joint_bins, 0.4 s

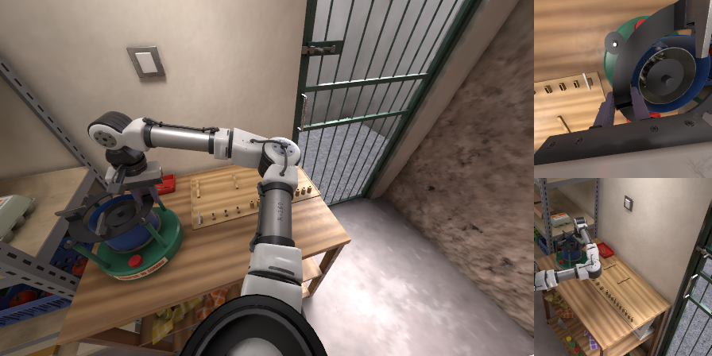R joints 21 97 -76 105 101 -95 -108, 647 277 208, 0 11 -99, -24 97 11, 27. Torso joints 619. Base. Camera 252 -13 616, 72 -12 -68, -16 -99 0

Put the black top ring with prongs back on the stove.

127 128 127 128 128 128 129 98 128 128 128 128
